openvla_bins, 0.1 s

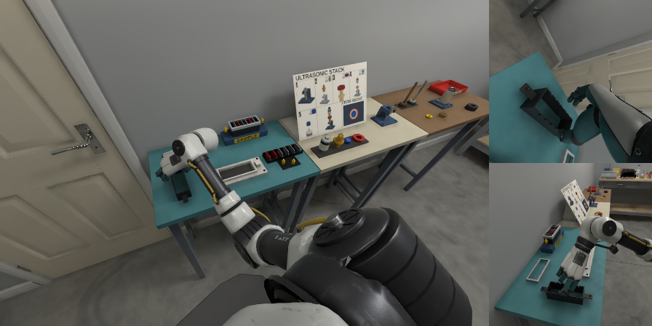R -250 38 746, -20 29 93, -90 31 -29, 60, tips 15 11 125, 24 86 125, 6 86 125, -10 40 65, -21 39 59. Base. Head -41 47. Camera 653, 0 -68 -73

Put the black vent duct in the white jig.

128 130 131 128 128 128 170 128 128 128 128 128 128 128 128 128 128 128 128 128 128 128 128 128 128 128 128
